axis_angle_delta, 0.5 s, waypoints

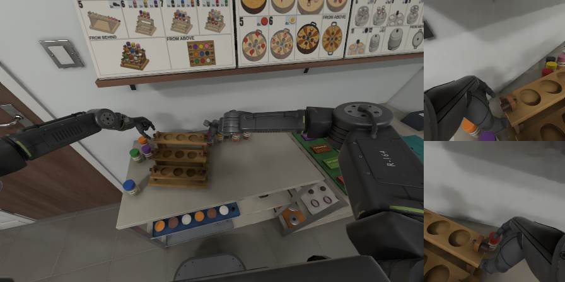R 591 -48 170, 7 43 -90, 99 -17 0, 30, tips 13 10 105, 13 68 105, 5 37 63, -8 33 56, -18 33 50. L 635 216 172, -7 -43 -90, -99 17 0, 30, tips 13 -10 105, 13 -69 105, 5 -37 63, -8 -34 55, -18 -33 50. Base. Camera 135 -8 620, 68 -8 -73, -11 -99 0

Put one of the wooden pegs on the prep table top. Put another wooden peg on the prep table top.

right position: 0.3 1.1 -0.8; gripper: 0.3; thumb: 0.0 2.0 0.0; index: 0.0 -1.6 0.0; middle: 0.0 0.0 0.0; ring: 0.0 0.0 0.0; little: 0.0 -0.1 0.0
left position: -0.2 -1.2 -0.8; gripper: 0.3; thumb: 0.0 -1.9 0.0; index: 0.0 1.7 0.0; middle: 0.0 0.0 0.0; ring: 0.0 0.0 0.1; little: 0.0 0.0 0.0
base: 0.0 0.0 0.0
